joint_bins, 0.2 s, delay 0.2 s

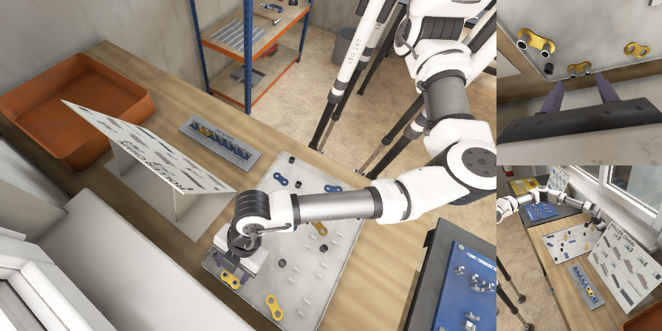R joints -32 85 97 83 113 70 123, 893 -93 869, 37 1 -93, -2 100 0, 58. Torso joints 682. Base. Camera 928 -24 1473, -42 -30 -86, -58 81 0

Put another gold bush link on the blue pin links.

128 127 128 127 128 127 129 134 128 128 128 128
